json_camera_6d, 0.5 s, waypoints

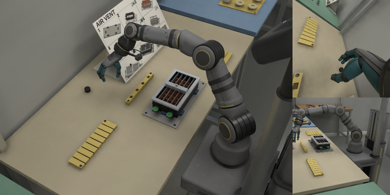R -145 -84 1408, -4 71 70, -93 23 -28, 46, tips 13 10 105, 20 69 106, 5 68 106. Base. Camera 1922, -2 -70 -71
{"arm": {"position": [-0.145, -0.084, 1.408], "rotation": [0.358, 0.666, -0.654, -0.933, 0.228, -0.278], "gripper": 0.046, "thumb": [0.013, 0.010, 0.105], "index": [0.020, 0.069, 0.106], "middle": [0.005, 0.068, 0.106]}, "base": [0.000, 0.000, 0.000]}

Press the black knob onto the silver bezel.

{"arm": {"position": [-0.224, -0.101, 1.430], "rotation": [-0.257, 0.694, -0.673, -0.965, -0.225, 0.136], "gripper": 0.046, "thumb": [0.013, 0.011, 0.105], "index": [0.020, 0.069, 0.106], "middle": [0.005, 0.069, 0.106]}, "base": [0.000, 0.000, 0.000]}
